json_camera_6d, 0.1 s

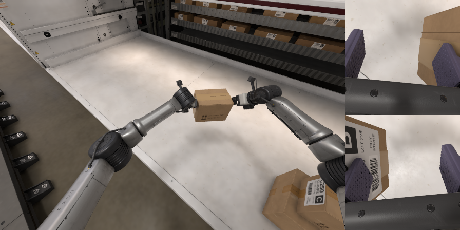R 358 -69 686, -24 10 97, 97 -4 25, 91. L 70 -54 681, 13 8 99, 99 -8 -12, 91. Base. Head 0 50. Camera 1000, 0 -64 -77
{"right": {"position": [0.358, -0.069, 0.686], "rotation": [-0.065, -0.994, 0.089, 0.969, -0.041, 0.245], "gripper": 0.091}, "left": {"position": [0.070, -0.054, 0.681], "rotation": [-0.068, -0.994, 0.089, 0.990, -0.078, -0.120], "gripper": 0.091}, "base": [0.000, 0.000, 0.000], "head": [-0.001, 0.879]}

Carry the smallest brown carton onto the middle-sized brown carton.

{"right": {"position": [0.347, -0.072, 0.685], "rotation": [-0.070, -0.994, 0.084, 0.963, -0.046, 0.266], "gripper": 0.094}, "left": {"position": [0.082, -0.055, 0.676], "rotation": [-0.069, -0.994, 0.085, 0.986, -0.081, -0.143], "gripper": 0.094}, "base": [-0.004, -0.005, -0.024], "head": [0.002, 0.879]}
